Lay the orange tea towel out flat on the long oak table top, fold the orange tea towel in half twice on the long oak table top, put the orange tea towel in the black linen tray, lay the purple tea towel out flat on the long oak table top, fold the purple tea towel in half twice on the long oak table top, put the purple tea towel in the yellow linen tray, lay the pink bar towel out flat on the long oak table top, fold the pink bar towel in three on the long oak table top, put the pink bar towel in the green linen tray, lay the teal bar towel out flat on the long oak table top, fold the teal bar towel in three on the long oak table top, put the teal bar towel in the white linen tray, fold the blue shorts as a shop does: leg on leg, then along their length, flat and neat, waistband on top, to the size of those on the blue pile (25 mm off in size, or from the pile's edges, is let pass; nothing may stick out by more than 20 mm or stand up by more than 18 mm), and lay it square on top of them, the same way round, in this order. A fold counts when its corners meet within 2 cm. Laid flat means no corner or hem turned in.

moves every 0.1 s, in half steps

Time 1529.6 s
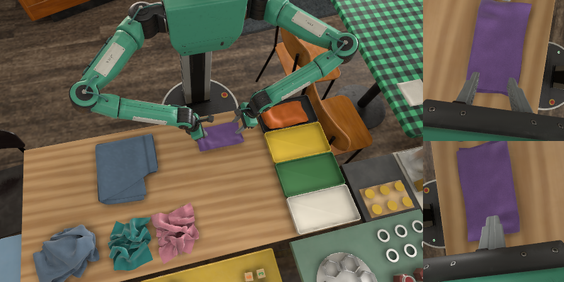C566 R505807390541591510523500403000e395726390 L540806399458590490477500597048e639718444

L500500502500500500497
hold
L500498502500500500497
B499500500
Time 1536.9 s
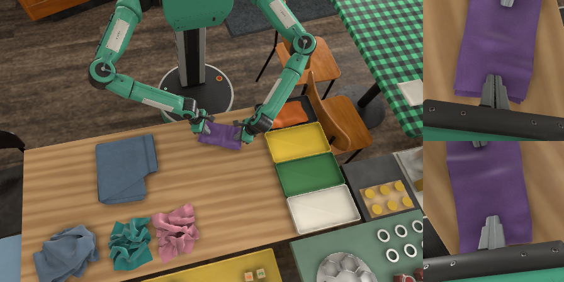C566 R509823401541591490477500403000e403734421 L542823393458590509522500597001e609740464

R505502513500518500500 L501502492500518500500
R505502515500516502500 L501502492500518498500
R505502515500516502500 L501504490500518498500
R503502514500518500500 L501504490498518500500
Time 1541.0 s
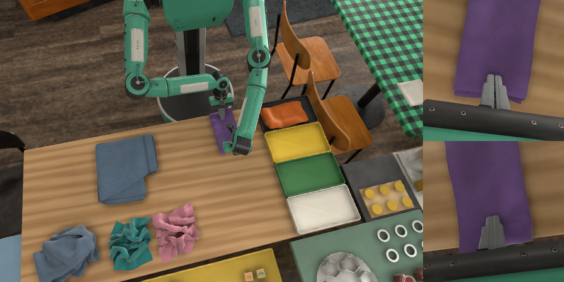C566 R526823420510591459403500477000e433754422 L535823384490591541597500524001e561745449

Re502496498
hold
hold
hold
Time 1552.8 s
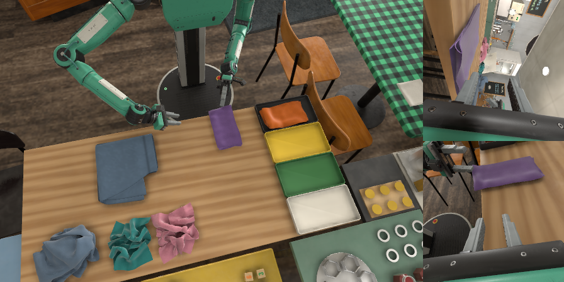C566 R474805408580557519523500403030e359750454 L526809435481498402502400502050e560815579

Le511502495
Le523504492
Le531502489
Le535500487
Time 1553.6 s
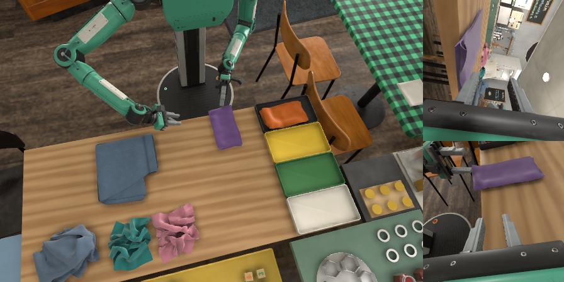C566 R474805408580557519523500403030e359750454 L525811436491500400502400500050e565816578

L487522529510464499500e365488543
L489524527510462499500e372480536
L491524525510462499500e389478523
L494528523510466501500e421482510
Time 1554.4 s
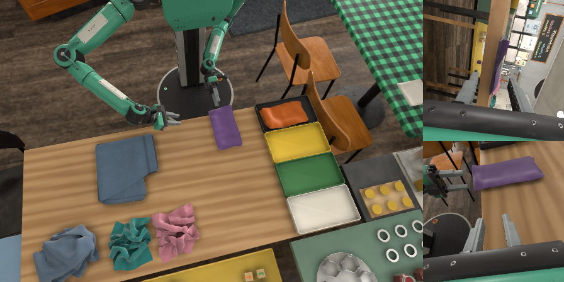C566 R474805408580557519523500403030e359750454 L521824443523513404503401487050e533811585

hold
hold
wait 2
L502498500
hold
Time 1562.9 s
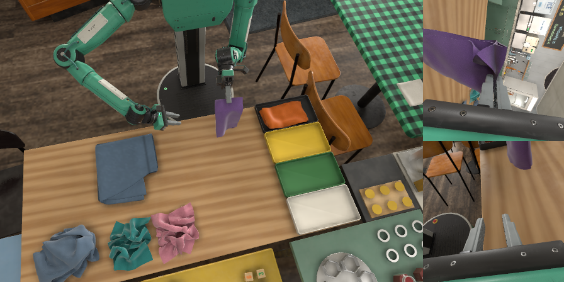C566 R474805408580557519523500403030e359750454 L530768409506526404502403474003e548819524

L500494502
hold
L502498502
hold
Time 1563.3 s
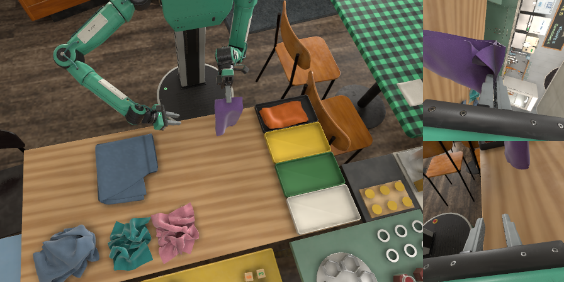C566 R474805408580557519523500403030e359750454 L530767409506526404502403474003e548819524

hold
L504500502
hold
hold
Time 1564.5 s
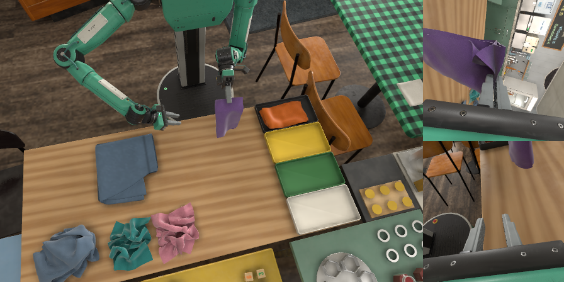C566 R474805408580557519523500403030e359750454 L530768409506526404502403474003e548819524

hold
hold
hold
hold
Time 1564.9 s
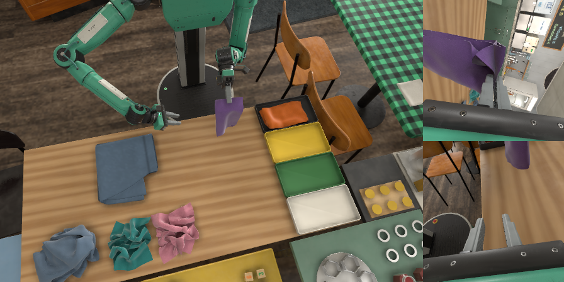C566 R474805408580557519523500403030e359750454 L530768409506526404502403474003e548819524

hold
hold
hold
hold
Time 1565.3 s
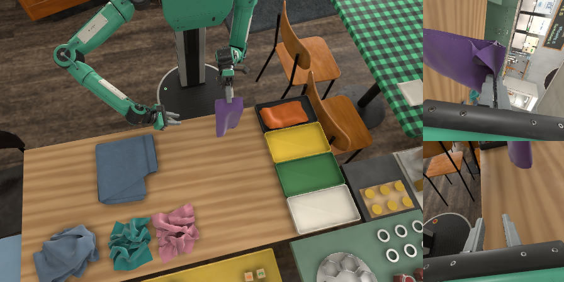C566 R474805408580557519523500403030e359750454 L530767409506526404502403474003e548819524

hold
hold
hold
L504492498498512500500
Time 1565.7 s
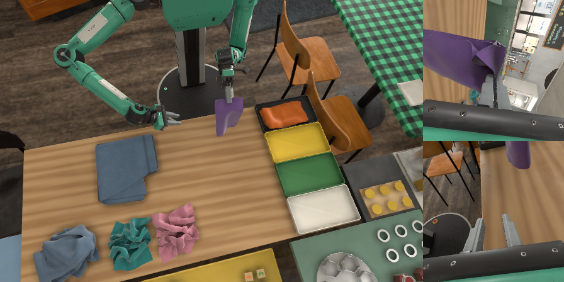C566 R474805408580557519523500403030e359750454 L530767409506526404502403474003e548819524

L509488495496524502500
L513486495496528502500
L511484495496528502500
L506484497496528502500
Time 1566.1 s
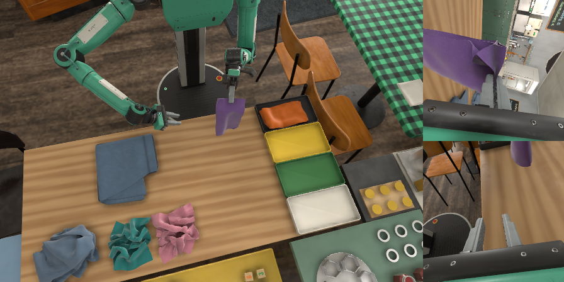C566 R474805408580557519523500403030e359750454 L532765407488523403498403477003e563818521

L506484497496528500500e576486485
L508484497496528500500
L508484497496528502500
L510484497496528502500
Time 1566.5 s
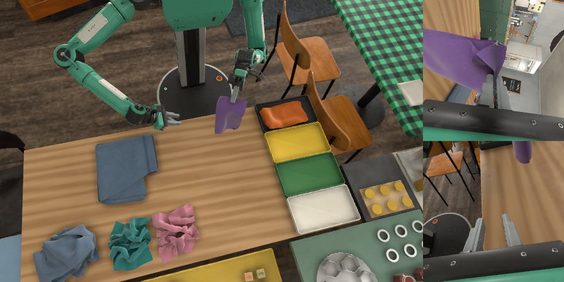C566 R474805408580557519523500403030e359750454 L533762406469520407494402480003e580814518

L508484497496528502500
L508484497496528502500
L508486499496528500500
L508490499498528498500e569460489
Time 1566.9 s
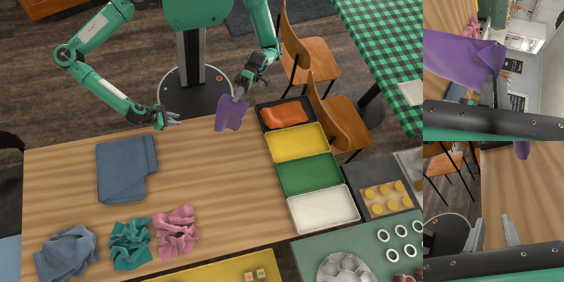C566 R474805408580557519523500403030e359750454 L534759404450518415491402485003e597806515

L506496501502526496500e562458486
L504498500502526496500e560456484
L506500501502526496500e556456483
L506500501505526494500e546458480
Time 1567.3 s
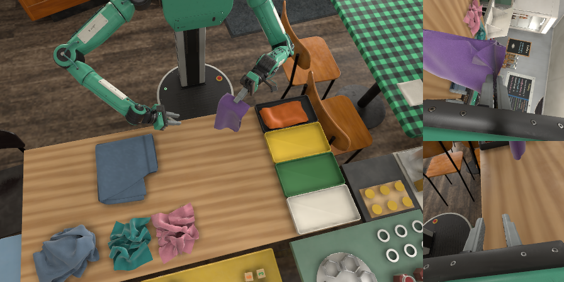C566 R474805408580557519523500403030e359750454 L535759404435521427485402485003e610797513

L506498501505526494500
L506498501503528494500
L506500503502528496500
L508498503502526496500
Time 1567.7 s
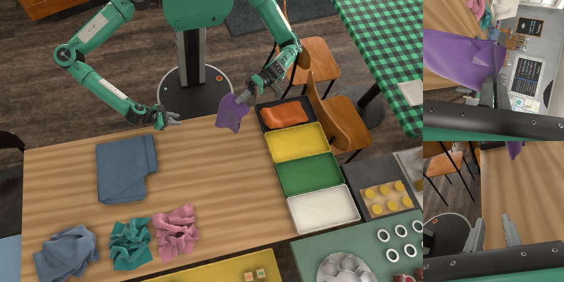C566 R474805408580557519523500403030e359750454 L537759403423525441479403486003e616790508

L508498503505526494500
L508496503505526494500
L506496501503526494500
L506496501503526494500
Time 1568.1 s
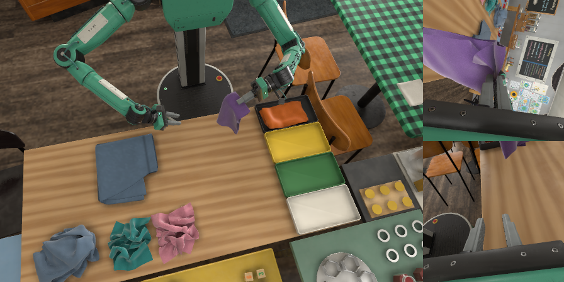C566 R474805408580557519523500403030e359750454 L538759403414530458473405489003e617785503

L508496503505526494500
L510498503504526496500
L510498503503524494500
L508500505503516486500
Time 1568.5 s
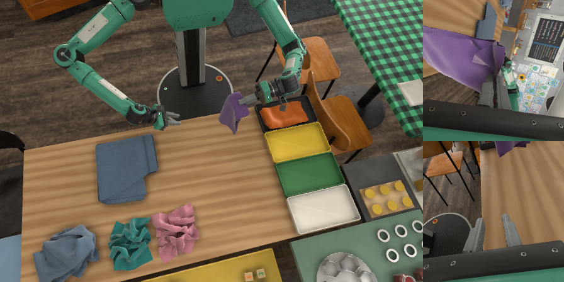C566 R474805408580557519523500403030e359750454 L540759403409534476467406492003e616781496

L506500505506506477500
L508500505507500473500
L510498505507500473500
L510498505507500475500
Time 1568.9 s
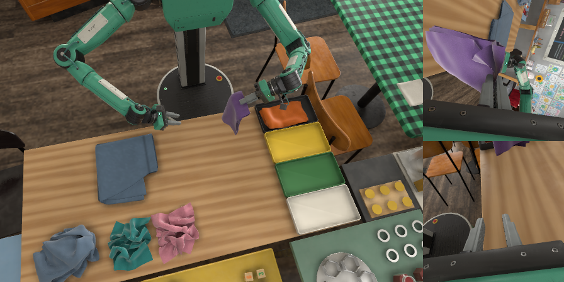C566 R474805408580557519523500403030e359750454 L541759404416551480451414488003e619774491

L510498505507500475500
L508498505507500473500
L508498505505500472500
L508498505505500472500
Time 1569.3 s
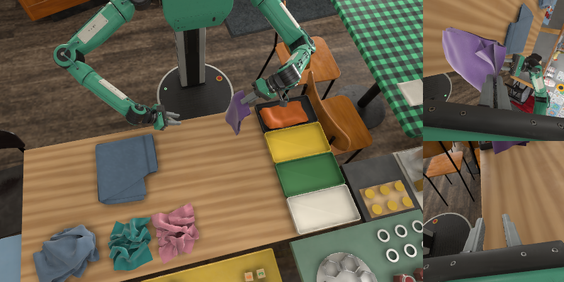C566 R474805408580557519523500403030e359750454 L543759404428567483435426485003e621766487

L510496505507500473500
L510496503507500475500
L508498505506500477500
L506498505504500484500
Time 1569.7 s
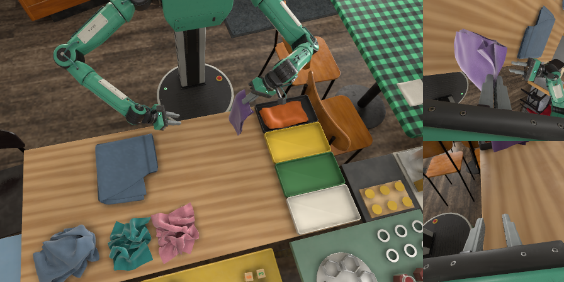C566 R474805408580557519523500403030e359750454 L545759405442580486422440482003e621759482

hold
hold
hold
hold
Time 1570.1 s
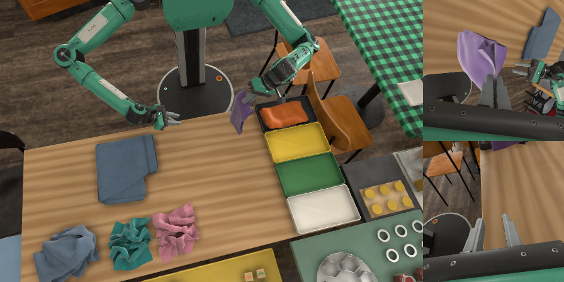C566 R474805408580557519523500403030e359750454 L545759405444582487420442481003e621758481

hold
L498498504
hold
hold
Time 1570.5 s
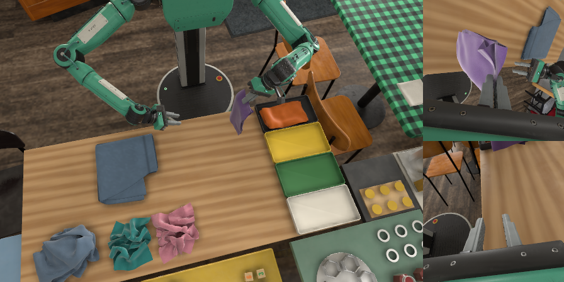C566 R474805408580557519523500403030e359750454 L545759405444582487420442481003e621758481

hold
hold
hold
hold
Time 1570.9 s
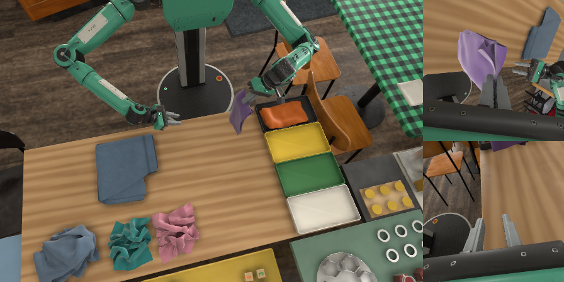C566 R474805408580557519523500403030e359750454 L545759405444582487421442481003e621758481

hold
hold
hold
hold
B504500500
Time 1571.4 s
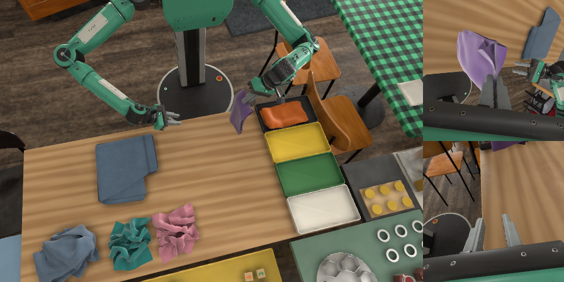C566 R474805408580557519523500403030e359750454 L545759405444582487421442481003e621758481

B513500499
B526499499
B537499499
B545499498
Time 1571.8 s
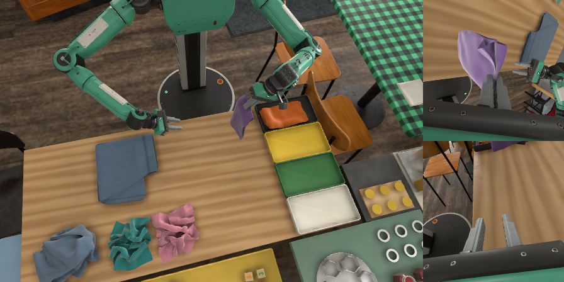C566 R476804399580557519523500403030e361750445 L546759395444582486420442482003e622758471

B548499497
B547499498
B541499499
B532499499
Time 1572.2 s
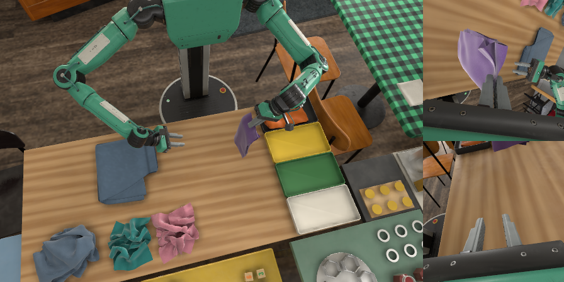C566 R479805379580557518522500402030e364750427 L550759375444582487420442482003e626758451

B520499499
hold
hold
hold
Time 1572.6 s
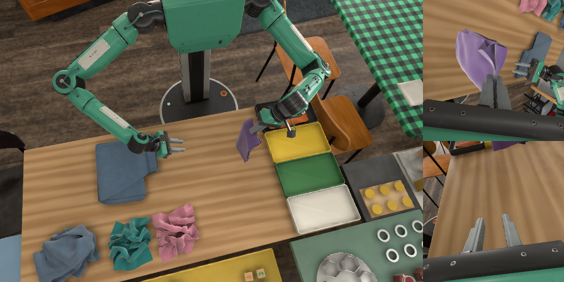C566 R480804375580557518522500402030e365750422 L550759371444582487420442482003e627758446

hold
hold
hold
hold
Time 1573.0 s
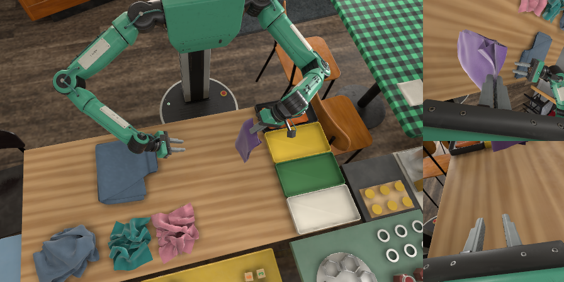C566 R480805375580557518522500402030e365750422 L550759370444582487420442482003e627758446

hold
hold
hold
hold
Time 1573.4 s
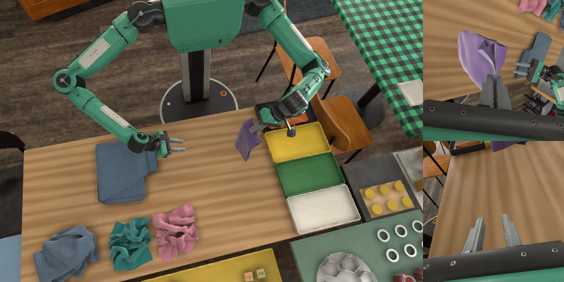C566 R480805375580557518522500402030e365750422 L550759371444582487420442482003e627758446

hold
hold
hold
hold
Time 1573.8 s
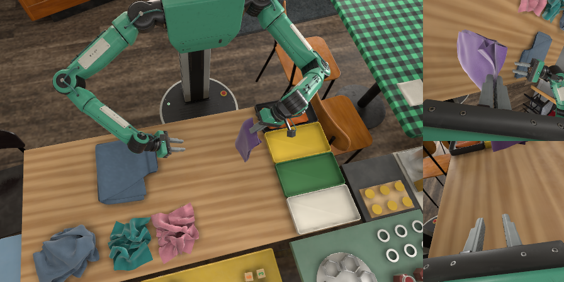C566 R480805375580557518522500402030e365750422 L550759371444582487420442482003e627758446

hold
hold
hold
hold
L502498502500500498500
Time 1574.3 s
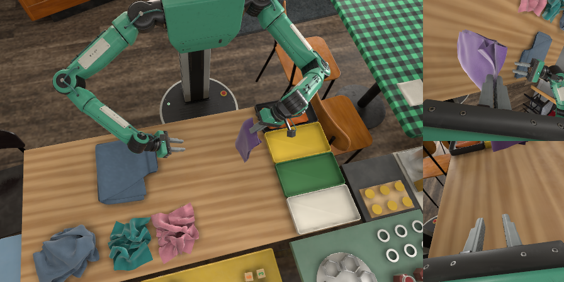C566 R480805375580557518522500402030e365750422 L550759371444582487420442482003e627758446

L508498505501500490500
L513498507504500482500
L515498508506500478500
L515500508506500478500
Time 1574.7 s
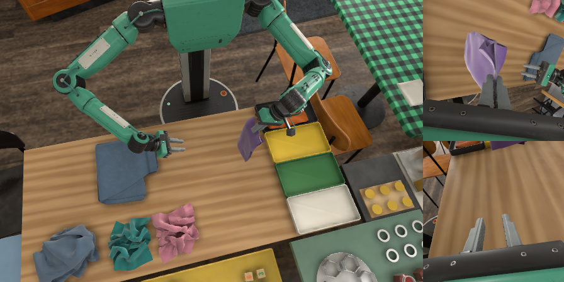C566 R480805375580557518522500402030e365750422 L553759372455589490414453480003e627754444

L517500508504498478500
L520498506504498478500
L520498506506500478500
L517498508506500478500e501462486
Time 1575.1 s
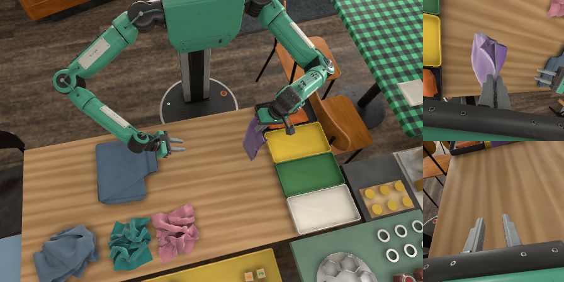C566 R480805375580557518522500402030e365750422 L557759372469595493408468478003e626749441

L517498508504500478500e507448489
L517496508504500478500e507444491
L518496506506500478500e505444490
L518498506506500478500e503444490
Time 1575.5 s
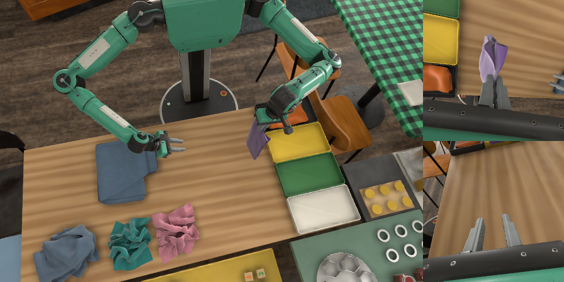C566 R480805375580557518522500402030e365750422 L560759373485599497404485477003e628737439

L517496508504500478500e499446490
L515494508504500480500e499450492
L511496507503500486500e497470494
Le496490496
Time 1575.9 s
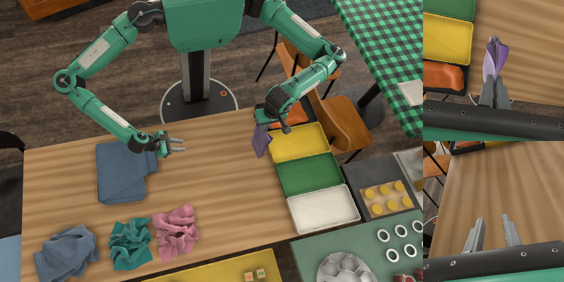C566 R480804375580557518522500402030e365750422 L563758374497600500403497477003e628728438

hold
hold
hold
L500498502
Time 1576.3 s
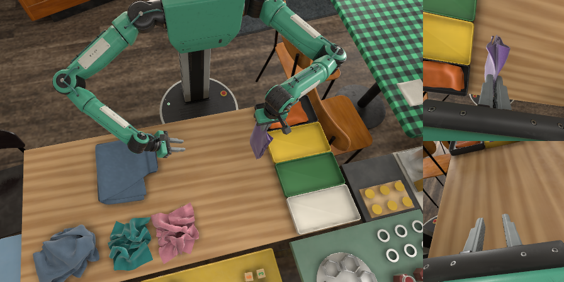C566 R480805375580557518522500402030e365750422 L563759374497600500403497477003e628727438

hold
hold
hold
hold
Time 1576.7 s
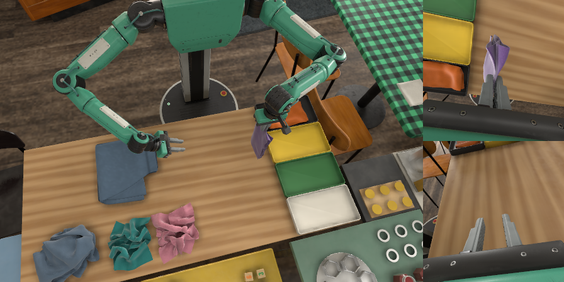C566 R480805375580557518522500402030e365750422 L563759374497600500403497477003e628727438

hold
hold
hold
hold
hold
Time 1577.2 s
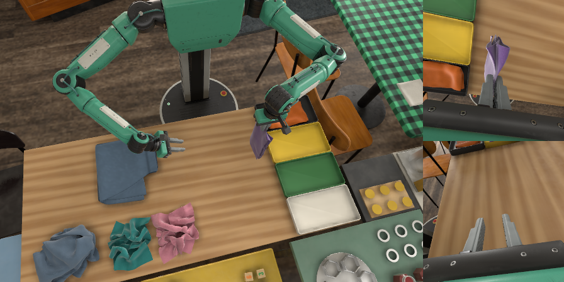C566 R480805375580557518522500402030e365750422 L563759374497600500403497477003e628727438

hold
hold
hold
hold
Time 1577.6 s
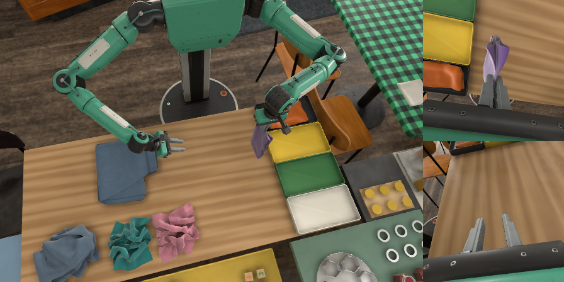C566 R480805375580557518522500402030e365750422 L563759374497600500403497477003e628727438

hold
L498498504 B501501500
L495498506 B502503500
L491500505 B502504500
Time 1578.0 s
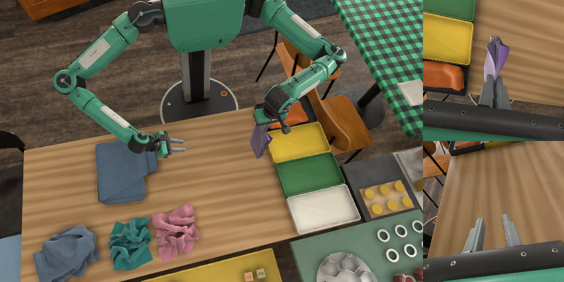C566 R480805375580557518522500402030e366750422 L563759374497600500403497477003e629727437

L489500505 B503506500
L485498507 B504508500
L483498508 B505509500
L479498508 B505510500
